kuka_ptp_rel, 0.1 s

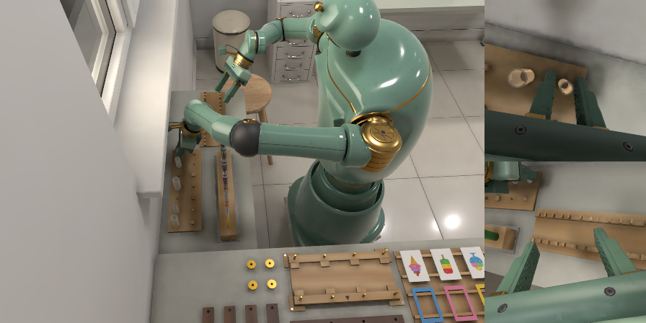R joints 43 54 -32 141 77 -95 -106, 480 -184 876, 57 34 -75, 34 -92 -16, 66. L joints 110 -3 -124 68 -116 62 64, 646 -18 768, 42 0 -91, 1 -100 0, 23. Torso joints 202. Base. Camera 483 788 1809, -4 -58 -81, -100 7 0

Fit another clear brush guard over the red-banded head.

L: PTP_REL {A1 0.00, A2 -0.01, A3 0.02, A4 -0.01, A5 0.06, A6 0.06, A7 -0.06}
L: GRIP(0.1)
